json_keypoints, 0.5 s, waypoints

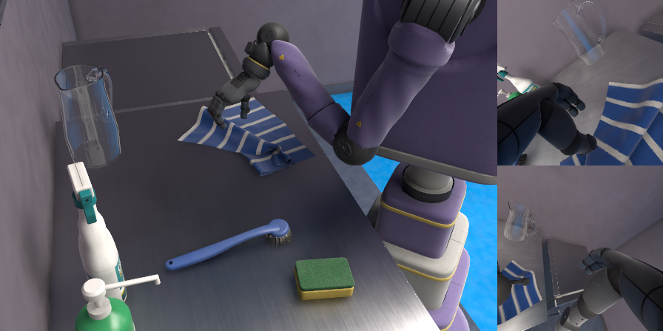R 410 60 421, 0 0 -100, 100 0 0, 83, tips 17 -11 104, 26 92 107, 7 92 107. L 429 256 86, -1 0 -100, -46 -89 0, 45, tips 17 -10 106, 26 -71 107, 7 -71 107. Camera -97 1112 743, 38 -68 -62, -87 -49 0
{"right": {"points": [409.3, 60.2, 540.7, 358.4, 60.3, 420.5, 461.0, 60.2, 420.8], "thumb": [16.7, -10.7, 104.2], "index": [26.3, 91.8, 106.6], "middle": [7.2, 91.8, 106.6]}, "left": {"points": [430.4, 256.2, 206.1, 414.2, 227.4, 86.2, 444.6, 285.2, 86.0], "thumb": [16.6, -9.8, 105.7], "index": [26.3, -70.7, 106.9], "middle": [7.2, -70.7, 106.9]}}

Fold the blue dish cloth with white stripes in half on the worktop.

{"right": {"points": [409.1, 60.2, 540.6, 358.2, 60.3, 420.5, 460.8, 60.2, 420.8]}, "left": {"points": [529.8, 267.0, 179.8, 517.7, 237.2, 59.7, 542.8, 297.5, 59.9], "thumb": [16.7, -9.2, 105.9], "index": [26.3, -71.0, 106.9], "middle": [7.2, -70.6, 106.9]}}
